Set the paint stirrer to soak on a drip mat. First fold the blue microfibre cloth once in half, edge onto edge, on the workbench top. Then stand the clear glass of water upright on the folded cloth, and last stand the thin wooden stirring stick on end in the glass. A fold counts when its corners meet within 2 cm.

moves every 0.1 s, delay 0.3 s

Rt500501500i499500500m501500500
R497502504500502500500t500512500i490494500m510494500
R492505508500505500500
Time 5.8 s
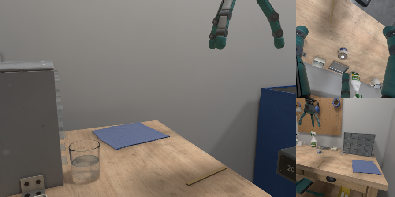C511 R551497384500600500537500407142t500418647i571541647m429541647e625437411

R484512516500510500500t500510499i491495499m509495499
R476518525500515500500t500507499i491495499m509495499
R468524533500521500500t500506500i490494500m510494500
R461529540500525500500t500505500i490494500m510494500
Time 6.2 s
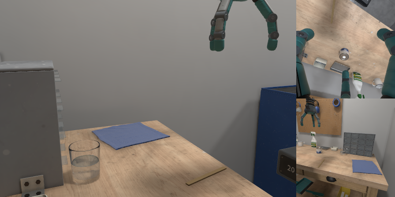C511 R549499386500600500532500405123t500430647i560535647m440535647e623437411

R457532544500527500500t500506500i489494500m511494500
R456533545500528500500t500507500i490494500m510494500
R456533545501529501500t500508500i490494500m510494500
R456533545501529501500t500509500i490494500m510494500
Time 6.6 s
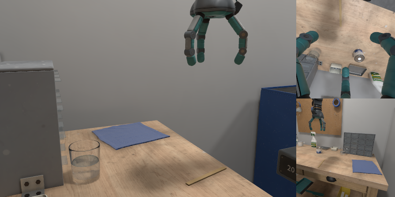C511 R537508398501600499505499400099t500438646i548528647m452528647e614439412

R456534546501529501500t500509500i490494500m510494500
R456534546500528501500t500509500i490494500m510494500
R456533546500528501500t500511500i490494500m510494500
R456533545500528501500t500512500i495498500m505498500
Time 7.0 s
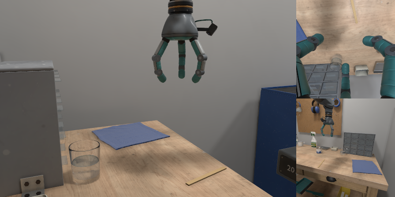C511 R522520414501600500471500404073t500449646i536521647m464521647e599445416

R455533545501529501500t500512500i496498500m504498500
R456534545501529500500t500508500i499500500m501500500
R456533545501529500500t500506498i488493496m512493496
R456533545500529501500t500504500i499499500m501499500
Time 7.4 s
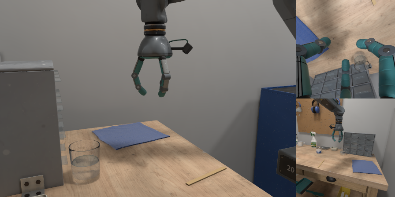C511 R506532430501600499441500419051t500463647i528516647m472516647e583455423

R457535544500529501500t500509498i490494497m510494497
R459539542500529501500t500517494i483490491m517490491
R464544536501526501500t500499501i504502501m496502501
R471549529501519501500i511506504
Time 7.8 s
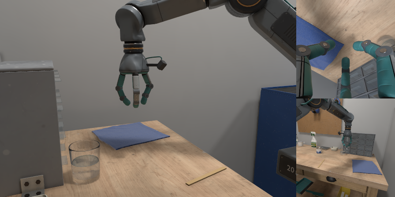C511 R491544445501600499417500444036t500471646i521512645m479512645e567471431

R481548519501511501500
R489544511
R495535505
R498525502
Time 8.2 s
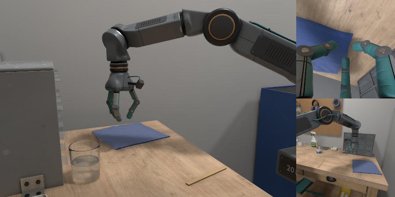C511 R480560456501600500406501467039t500471646i524514646m477513646e556490438

R500515500
hold
R501501500
hold
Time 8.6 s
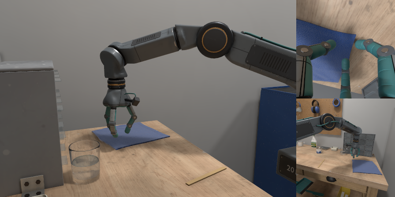C511 R479571458500600500405500468043t500470647i526515647m475514646e554495439

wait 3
R501498499
hold
hold
R501498500
hold
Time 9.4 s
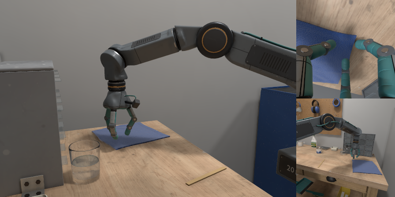C511 R479571457500600500405500468043t500470647i526515647m475514646e554494439

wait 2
R501503499
R500509497
R499516495
R499521494
R500521495
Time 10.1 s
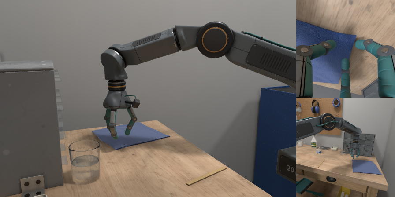C511 R479572457500600500405500468043t500470647i526515647m475514646e554495439

R500519497
R500513499
R500507499
R501504500
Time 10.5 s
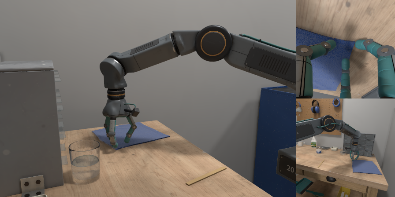C511 R478579456500600500405500468043t500470647i526515647m475514646e552497438

Rm499501501
R501502500
Rt500501500i499500500m500501501
Rt500504500i496498500m503498500
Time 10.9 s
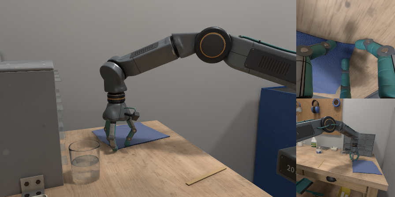C511 R478581456500600500405500468043t500471646i526515647m475514646e552498438

Rm504498500
Rt500504500i496498500
R501501499t500504500i496498500m503498500
Rt500504500i496498500m503498500
Rt500504500i496497500m503498500
Rt500504500i496497500m503498500
